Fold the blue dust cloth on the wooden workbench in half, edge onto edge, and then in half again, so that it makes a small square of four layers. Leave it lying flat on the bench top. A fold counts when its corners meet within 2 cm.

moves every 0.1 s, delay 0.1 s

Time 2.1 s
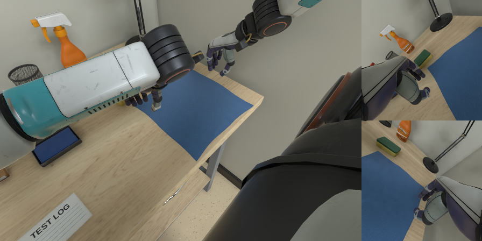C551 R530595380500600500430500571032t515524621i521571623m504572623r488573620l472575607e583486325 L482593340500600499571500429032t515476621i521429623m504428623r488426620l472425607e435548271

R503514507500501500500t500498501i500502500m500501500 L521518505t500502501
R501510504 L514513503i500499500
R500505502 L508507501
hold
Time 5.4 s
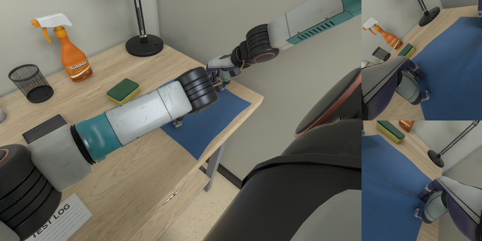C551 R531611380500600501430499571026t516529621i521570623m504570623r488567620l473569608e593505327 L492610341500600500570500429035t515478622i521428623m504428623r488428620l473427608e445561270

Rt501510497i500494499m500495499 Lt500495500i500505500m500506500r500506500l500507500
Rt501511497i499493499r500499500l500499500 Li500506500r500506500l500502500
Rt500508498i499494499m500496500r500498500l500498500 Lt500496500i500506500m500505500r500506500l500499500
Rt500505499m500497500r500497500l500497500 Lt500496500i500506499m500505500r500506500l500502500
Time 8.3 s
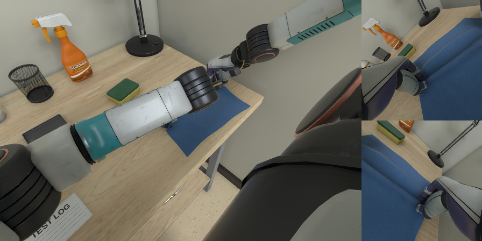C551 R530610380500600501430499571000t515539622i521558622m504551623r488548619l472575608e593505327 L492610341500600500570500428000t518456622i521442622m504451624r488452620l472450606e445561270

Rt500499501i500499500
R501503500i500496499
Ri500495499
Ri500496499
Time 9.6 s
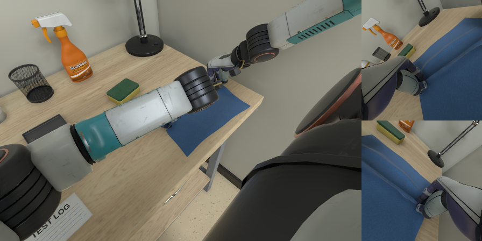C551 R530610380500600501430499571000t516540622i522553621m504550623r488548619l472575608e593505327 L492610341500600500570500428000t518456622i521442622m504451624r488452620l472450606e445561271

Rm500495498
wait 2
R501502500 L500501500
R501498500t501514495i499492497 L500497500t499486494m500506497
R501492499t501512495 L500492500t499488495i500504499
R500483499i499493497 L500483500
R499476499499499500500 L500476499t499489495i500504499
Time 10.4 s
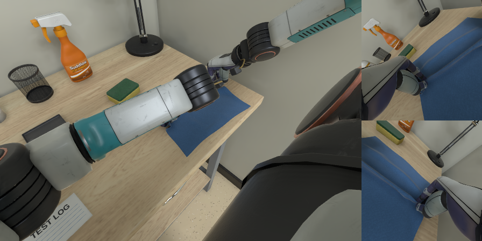C551 R531608379500600501430500572000t516540622i522553621m504549623r488548619l472575608e592501326 L492608341500600500570500429000t517456622i521442622m503451624r488452620l472450606e445559271

R499472500t500511496 L500473500t499490496m501505498
R499473500t500510496 L499473500i500503499
R500477499 L500477500e499486505
R500483499m500497498 L501483499t499491496e499484506
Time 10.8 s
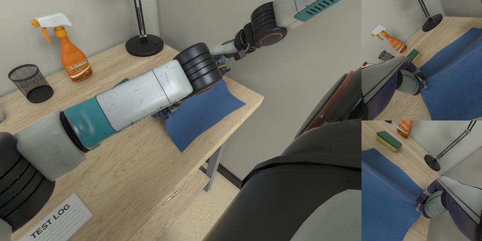C551 R530597380500600500430500571000t516540622i522553621m504549623r488548619l472575608e585487324 L492596341500600500570500428000t518456622i521441622m504451624r488452620l472450606e444554272

R500491500i499494498 L500491500m501504497e499489504
R500497500
Rm501497499
hold
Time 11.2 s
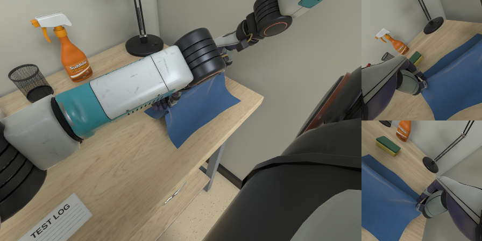C551 R530593380500600500430500571000t516540622i521553621m503549623r488548619l472575608e583484324 L492593341500600500570500428000t518455622i521441622m504451624r488452620l472450606e443551273

Lm500505498
hold
R498495500 L498495499
R494488499 L494487499e492485502
R486480499 L486480500e486472503
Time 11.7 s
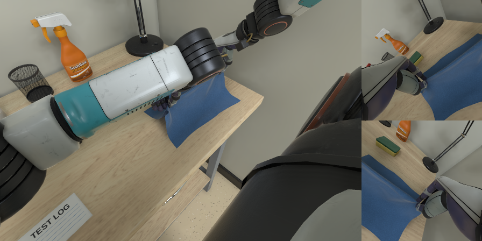C551 R530592380500600500430500571000t516540622i521553621m504550623r488548619l472575608e581481323 L491592341500600500570500428000t518455622i521441622m504451624r488452620l472450606e442548274

R478473500 L478475500e480465501
R472474500 L472474500500499500500e477463498
R467478500 L468477499e474471493
R464482500 L465482499
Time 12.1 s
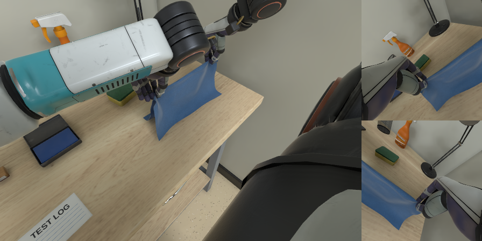C551 R519581380500600500430500571000t516540622i521553621m504550623r488548619l472575608e569471323 L481581342500600500571500429000t518455622i521441622m504451624r488452620l472450606e432534272

R462487500 L463487500
R463492500 L462493500
R465496500 L465497500
R471499500501501501500 L471499500
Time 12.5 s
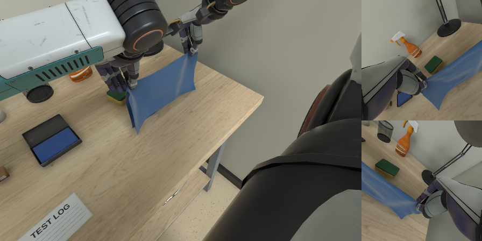C551 R503576380500600499430501571000t516540622i521553621m504550623r488548619l472575608e558468325 L465576341500600500571500429000t518455622i521441622m504451624r488452620l472450606e421532266

R480500500 L479500500
R489501500 L489501500
R495500500500500500500 L496501500500500501500
L499500499
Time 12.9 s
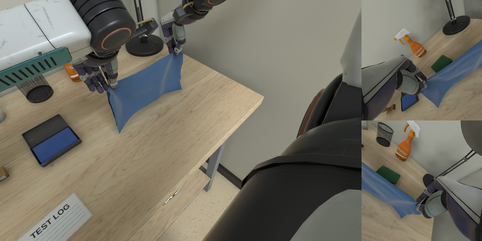C551 R495577380500600500430500572000t516540622i521553621m504550623r488548619l472575608e557471328 L457577342500600500571500429000t518455622i521441622m504451624r488452620l472450606e417532264

hold
hold
hold
hold
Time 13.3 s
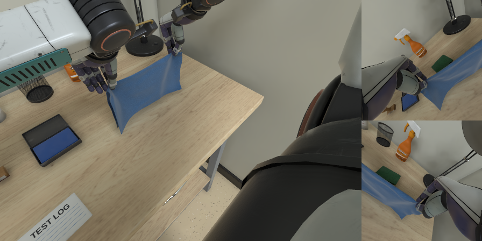C551 R495577380500600500430500572000t516540622i521553621m504550623r488548619l472575608e557471328 L457577341499600500571500429000t518455622i521441622m504451624r488452620l472450606e417532264

hold
hold
hold
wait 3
R505495495 L504496496e500496500
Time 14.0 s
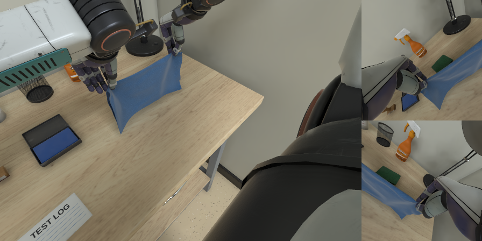C551 R495577380500600500430500572000t516540622i521553621m504550623r488548619l472575608e557471328 L457577341499600500571500429000t518455622i521441622m504451624r488452620l472450606e417532264

R510491490 L510492490e500486501
R518491482 L518490481e500481501
R525493475 L524492475e502488502
R528495472 L528495473e504491503
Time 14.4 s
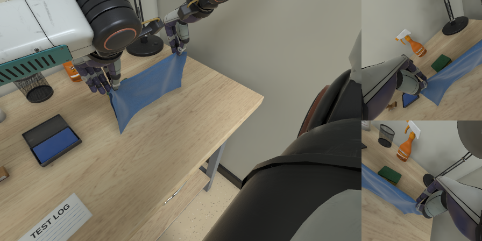C551 R501574374500600500430500572000t516540622i521553621m504550623r488548619l472575608e567468321 L462574336499600500571501429000t518455622i521441622m504451624r488452620l472450606e417527264

R528497471 L528497472e506486504
R527499471 L527499472499501499500e508488505
R527501471 L527500472e508494505
R528502472 L527502472e512488507
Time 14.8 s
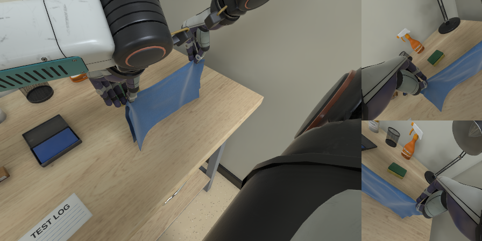C551 R513573362499600500430499572000t516540622i521553621m504550623r488548619l472575608e582469311 L475573324500600500570500429000t518455622i521441622m504451624r488452620l472450606e420523266

R528503472 L528503472e514488508
R527504472 L527504472e515498509
R524506475 L524505475e516503509
R518507482 L518506482
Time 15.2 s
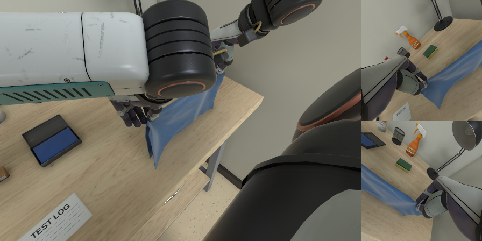C551 R525574350499600500430499572000t516540622i521553621m504550623r488548619l472575608e592470299 L487574311500600500570500429000t518455622i521441622m504451624r488452620l472450606e426520270

R512506490499499500500 L512506488
R506504496 L506504494
R502501499
hold
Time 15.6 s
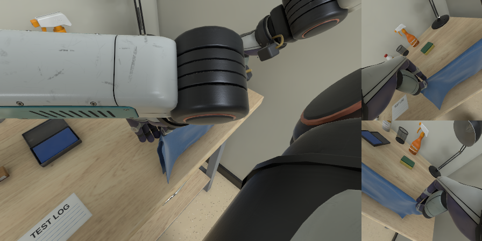C551 R529577346499600500430500571000t516540622i521553621m504550623r488548619l472575608e595472296 L491577307500600500570500429000t518455622i521441622m504451624r488452620l472450606e429521271

L500500500
hold
hold
hold
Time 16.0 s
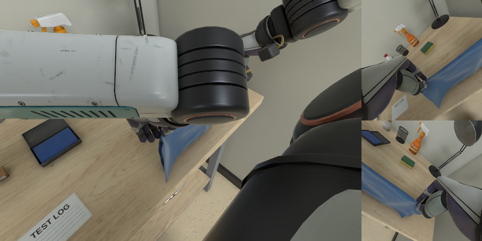C551 R529577346499600500430500571000t516540622i521553621m504550623r488548619l472575608e595471296 L491577307500600500570500429000t518455622i521441622m504451624r488452620l472450606e429522271

hold
hold
hold
hold
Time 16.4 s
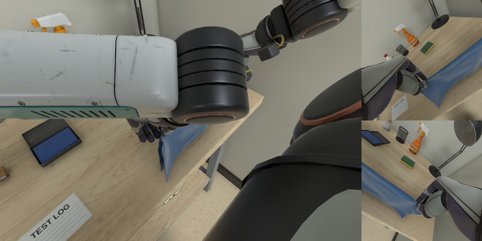C551 R529577346499600500430500571000t516540622i521553621m504550623r488548619l472575608e595471296 L491577307500600500570500429000t518455622i521441622m504451624r488452620l472450606e429522271

hold
hold
hold
hold
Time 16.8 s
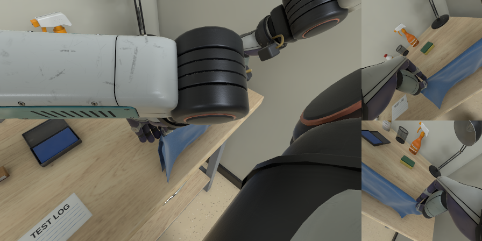C551 R529577346499600500430500571000t516540622i521553621m504550623r488548619l472575608e595471296 L491577307500600500570500429000t518455622i521441622m504451624r488452620l472450606e429522271

hold
hold
hold
R493502504 L493502506
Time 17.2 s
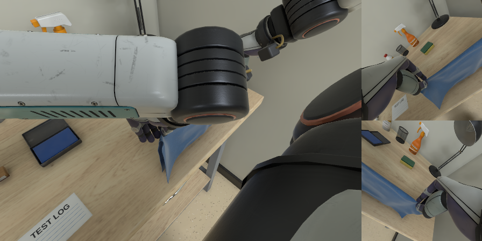C551 R529577346499600500430500571000t516540622i521553621m504550623r488548619l472575608e595471296 L491577307500600500570500429000t518455622i521441622m504451624r488452620l472450606e429522271

R485505510 L486505513
R478508519 L479508520
R475510524501500499500 L475510525
R475513525500500498500 L474513526499500498500
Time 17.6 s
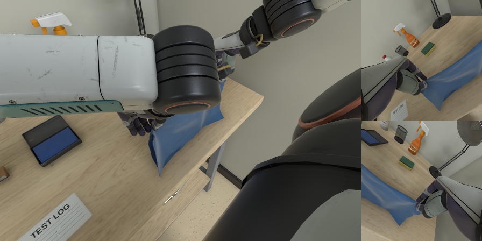C551 R521580353500600500430500571000t516540622i521553621m504550623r488548619l472575608e593478309 L483580315500600499570499429000t518455622i521441622m504451624r488452620l472450606e424523268

R475517525498500498500 L475517525498500497500e486522491
R477521524496501497500 L476521523497500497500e489530492
R478525522496500496500 L478525522496500496500e492534492
R479526520496500496500 L480526521496500495500e493527492
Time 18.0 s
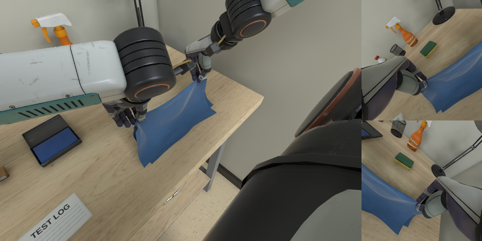C551 R510590363505600494430508571000t516540622i521553621m504550623r488548619l472575608e583486326 L472590326505600494570492429000t518455622i521441622m504451624r488452620l472450606e419534265

R480526521496500495500e473521531 L480526521497500495500e496526493
R480526521497500495500e467517528 L480527520497500496500e500528494
R480526521496500496500e463513525 L479527520496500496500e502523496
R481523520496500496500e458508521 L480524519496500496500e503514499
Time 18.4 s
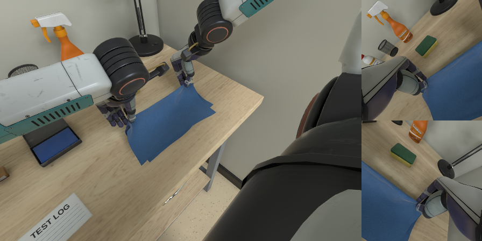C551 R502602373513598487431518570000t516540622i521553621m504550623r488548619l472575608e568494339 L463602335512598487569482430000t518455622i521441622m504451624r488452620l472450606e418545262

R482519519497500496500e456504517 L482520518496499496500e504508501
R485512515497500497500 L485513515497499496500
R488505511498500498500t500509497 L489505511498500497500
R494501505499500499500t500505498i500498499m500501499r500504501l500498500 Lt498497498i499501500m500499499r499496500l499496501
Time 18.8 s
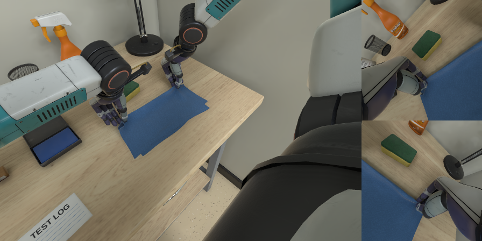C551 R495608379518597482432526569000t516540622i521553621m504550623r488548619l472575608e553495344 L457608341518597482568474431000t518455622i521441622m504451624r488452620l472450606e420548263

R499499501t500496500i500506502m500510501r499509501 L500499501t498507500i499497501m500490500r499489500l499488502
R501498500t499490500i500511502m500513500r499515500l500495500 Lt497514500i500494501m500485500r500487500l499486502
Rt499490500i499511502r500511500l501494500 L500498500500500500500t498515501m501487500r500487499l500487501
R500498500m500507499 Lt499509500r501492500l501494500
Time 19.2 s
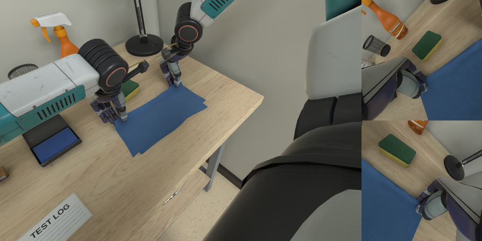C551 R495607380519597482432526569015t515533622i521563623m504562623r487561620l472570608e552496344 L457607342518597482568474431015t515467622i521436623m504437624r487438620l471436608e420547263

Ri500502500r501504499 L500498499m500497499
Lr500499500l501499500
R500499499
Rr500501500
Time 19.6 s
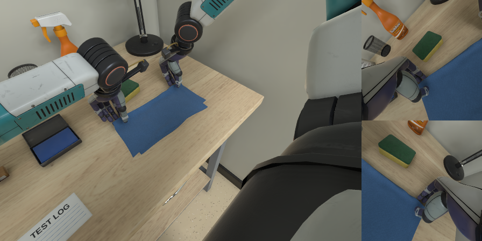C551 R495607380519597482432526569020t515530622i521565623m504565623r488565619l473567608e552495344 L457607342518597482568474431020t515470622i521435623m504435623r487435620l472433608e420547263

Ll500498500
R500499500t500498500i500502500m500502500r500502500l500502500 L500499500t500502500i500498500m500499500r500498500l499496500
R499494500t500494500i500506500m500506500r500506500l500505500 L499493500t500505500i500494500m500495500r500494500l500495500
R498489501500499500500t501491500i500509500m500509500r500509500l500508500 L498487500t500508500i500492499m500492500r500491500l500493499
R498486500500495501500t501489500i500510500m500510500r500510500l500510499 L497483499501500500500t500508500i500492499m500492500r500492500l501494499
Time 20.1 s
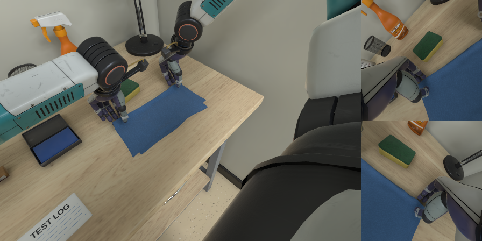C551 R494605380519597482432526569028t514526622i521569623m504569623r488570619l473571608e553495343 L456605342518597482568474431027t515473622i521431624m504431623r487431620l472428608e420546263

R498485499500490502500t500489500i500511500m500510500r500511500l500511498 L497482498501500501500
R497484498500486503500t500490500i500510500m500510500r500510500l500509498 L497482495502500502500i500498500l500498500
R497485496500483503500l500506498 L497483493502500502500
R497485493500482503500 L496484490502500502500
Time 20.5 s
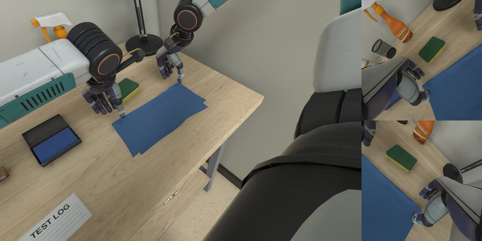C551 R493599379518597485421523556054t515513622i521582623m504582623r488583619l473584606e563498342 L455598340516597484568477431040t515480622i521425623m504425623r487424620l473423607e416543261

R497486492500482503500 L497485487502500502500
R497488490500482503500 L497488485502500502500e488491492
R497490488500482503500 L497490484502500502500
R497491487499482504500 L497491484502500502500
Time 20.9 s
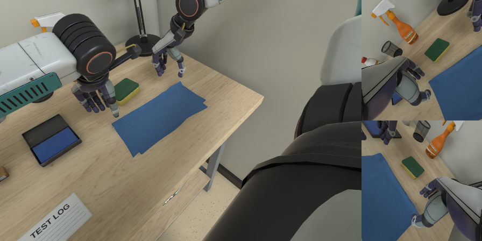C551 R491593376517598490407519532057t515512622i521584623m504584623r488584619l473585605e571504341 L453592335513598487569482430040t515480622i521425623m504425623r487424620l472423607e411539258

R498493486499482504500 L498493483501500502500
R498495485500482503500 L498494482501500502500
R498496484500482503500 L497495481502500502500
R497497484500482503500 L497496481502500502500
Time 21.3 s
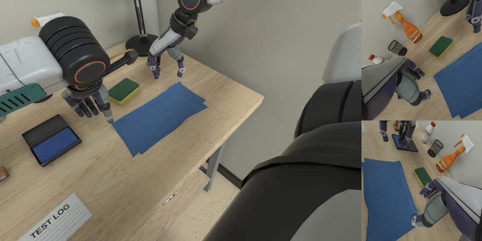C551 R490591370514599495401514505057t515512622i521584623m504584623r488584619l473585605e575510340 L452589327510599490569486429040t515480622i521425623m504425623r487424620l472423607e406539253

R498499484500482503500 L498497481502500502500
R498500484499482504500 L498498481502500502500
R497501485499482504500 L498499481502500502500
R497502485500482503500 L498499481501500502500
